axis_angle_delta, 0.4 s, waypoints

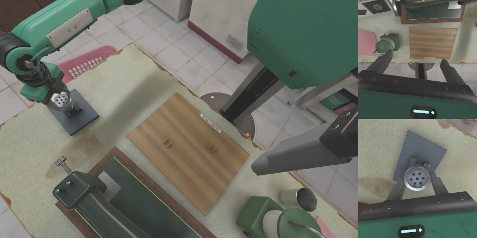R 778 -340 101, 0 -2 -100, -76 -65 1, 57. L 609 186 508, 0 0 -100, 0 -100 0, 110. Camera 692 87 637, -33 -24 -91, -78 61 12

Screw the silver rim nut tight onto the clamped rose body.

right position: 0.0 0.0 -0.1; rotation: 0.01 -0.02 -1.00 51.1; gripper: 4.7
left position: 0.0 0.0 0.0; rotation: 0.35 -0.94 -0.03 0.1
